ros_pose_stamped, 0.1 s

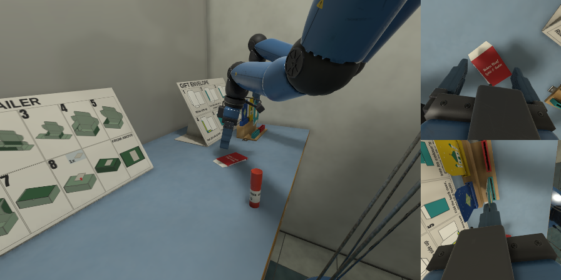R 572 -301 184, 4 -16 -99, -97 -23 0, 0. L 525 -29 82, 17 8 -98, 53 -85 2, 85. Base. Camera 126 468 321, 65 -68 -35, -73 -69 -2
right_pose: {position: {x: 0.5724, y: -0.3006, z: 0.1840}, orientation: {x: 0.780, y: -0.620, z: 0.064, w: 0.049}}
right_gripper: {position: 0.0000}
left_pose: {position: {x: 0.5249, y: -0.0292, z: 0.0816}, orientation: {x: -0.957, y: -0.276, z: -0.091, w: 0.016}}
left_gripper: {position: 0.0850}
base: {forward: 0.0000, left: 0.0000, turn_left: 0.000}

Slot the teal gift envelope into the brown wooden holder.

right_pose: {position: {x: 0.5723, y: -0.3005, z: 0.1842}, orientation: {x: 0.780, y: -0.620, z: 0.064, w: 0.048}}
left_pose: {position: {x: 0.5229, y: -0.0282, z: 0.0763}, orientation: {x: -0.916, y: -0.395, z: -0.059, w: 0.015}}
base: {forward: 0.0001, left: 0.0000, turn_left: 0.000}
